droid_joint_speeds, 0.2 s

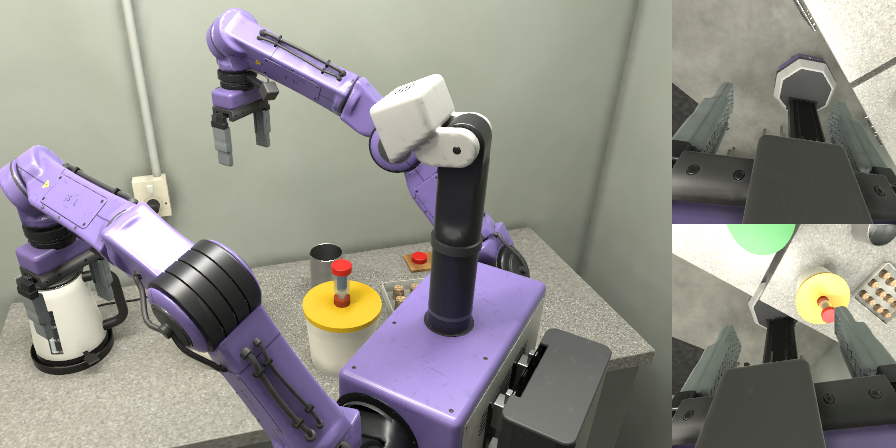R joints 146 -2 22 34 49 -148 77, 544 -150 514, 0 0 -100, -2 -100 0, 94. L joints 160 13 13 74 18 -108 43, 525 264 417, 0 0 -100, 0 -100 0, 94. Torso joints 798. Base. Camera -203 652 977, 48 -72 -50, -83 -55 -2

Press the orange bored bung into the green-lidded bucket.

[0.14, 0.17, -0.18, 0.47, -0.46, 0.62, -0.37, 0.00, 0.00, 0.00, 0.00, 0.00, 0.00, 0.00, 0.00, 0.00, 0.000, 0.000, 0.000, 0.00]
